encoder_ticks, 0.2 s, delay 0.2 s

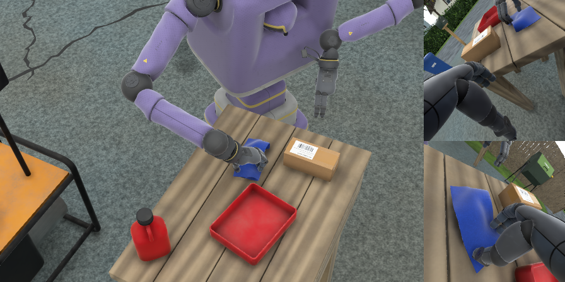R joints 36 62 -45 96 97 -59 -62, 441 -326 816, 1 0 -100, 25 97 1, 49, tips 28 9 105, 26 74 107, 7 74 107. L joints 85 23 -114 125 26 -64 83, 359 8 837, -1 0 -100, -77 64 1, 83, tips 17 11 104, 26 -92 107, 7 -92 107. Torso joints 329. Camera 1289 -881 2112, -58 30 -75, 52 85 -6
2458,2758,1535,3143,3153,1374,1342,49,28,9,105,26,74,107,7,74,107,3012,2307,751,3466,2344,1322,2988,83,17,11,104,26,-92,107,7,-92,107,329

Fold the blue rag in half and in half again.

2483,2734,1530,3098,3187,1276,1197,49,28,8,105,26,74,107,7,74,107,3012,2307,751,3466,2344,1321,2988,83,17,11,104,26,-92,107,7,-92,107,329
